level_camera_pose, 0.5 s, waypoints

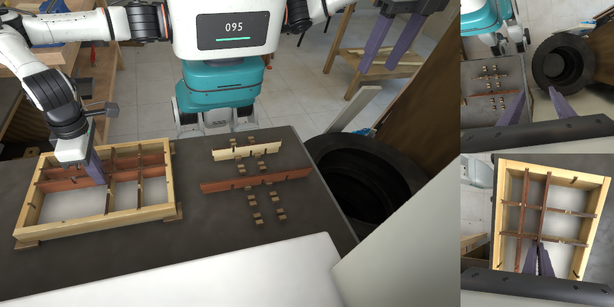R -302 526 369, 0 100 0, 23 0 -97, 5. L 352 277 528, 0 100 -1, 96 0 26, 63. Base. Camera 576, 4 75 66, 100 -5 0
R425631342500600500523500403005 L588569382500600499596500526063 B500500500

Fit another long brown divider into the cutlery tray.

R425633342500600500523500403000
